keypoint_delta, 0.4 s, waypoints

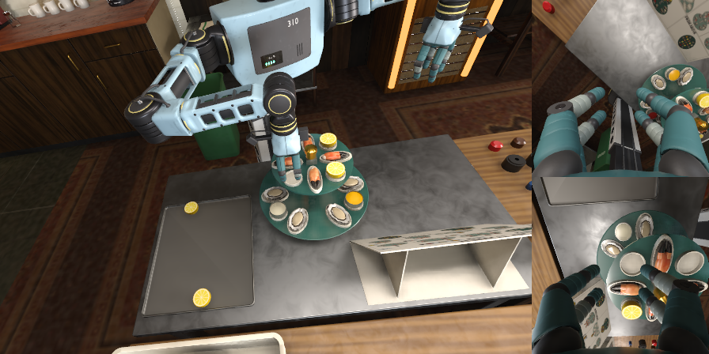R -16 524 461, 1 100 0, -2 0 100, 52, tips 19 -34 131, 19 34 131, -19 34 130, -19 -34 131. L 375 421 661, -1 100 0, -65 0 -76, 41, tips 18 29 131, 19 -28 132, -19 -28 131, -19 29 131. Base. Camera 824, -12 77 63, 99 15 0

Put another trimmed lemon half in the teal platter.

R331555506497501496497500505t500499500i500501500m500501500r500499500 L499500500498500496504499503i500500500m500500500r500499500 B500500500
